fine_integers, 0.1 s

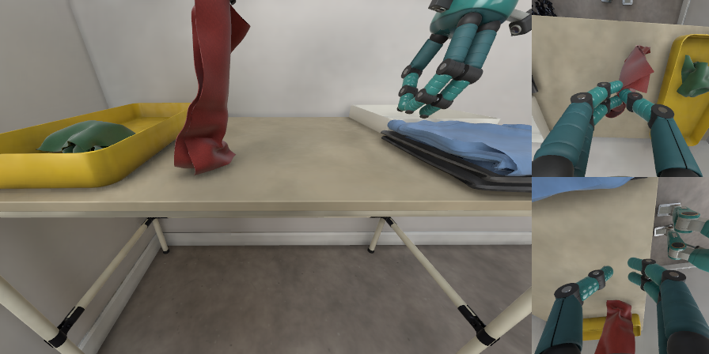R 488 -221 122, 0 26 -97, -100 8 2, 20, tips 0 -19 145, 12 18 147, -12 18 147. L 543 54 267, 0 0 -100, -1 100 0, 0, tips 0 6 146, 12 -5 148, -12 -4 147. Base. Head 0 29. Camera 187 0 159, 88 0 -48, 0 -100 0
48806,-22058,12190,-19990,21707,2901,1983,0,-1871,14537,1152,1814,14667,-1152,1831,14679,54345,5450,26652,89,-31393,-63,0,0,626,14561,1152,-457,14803,-1152,-379,14667,0,0,0,16,4998

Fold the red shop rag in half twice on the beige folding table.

48802,-22061,12226,-19989,21703,2896,1983,0,-1882,14535,1151,1802,14672,-1152,1906,14694,54348,4149,25752,81,-31400,-44,0,0,-1044,13697,1152,966,14137,-1152,808,14080,3,0,0,16,5015
